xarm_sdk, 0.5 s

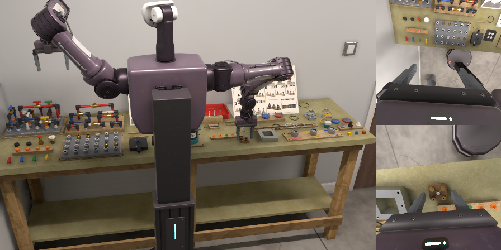R 368 -453 31, 0 0 -100, 0 100 0, 66. L 314 465 497, 0 0 -100, 0 -100 0, 110. Base. Camera -1292 133 1064, 86 -14 -49, -16 -99 0
right.set_servo_cartesian([367.8, -452.7, 31.1, -179.9, 0.1, 179.8])
right.set_gripper_position(507)
left.set_servo_cartesian([313.9, 465.0, 497.0, 180.0, 0.1, 0.0])
left.set_gripper_position(850)
base.move(0.0, 0.0, 0.0)

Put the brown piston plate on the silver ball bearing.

right.set_servo_cartesian([367.9, -453.4, 17.9, -179.9, 0.1, 179.9])
left.set_servo_cartesian([314.1, 464.9, 497.0, 179.9, 0.1, 0.0])
base.move(-0.1, 0.0, 0.0)
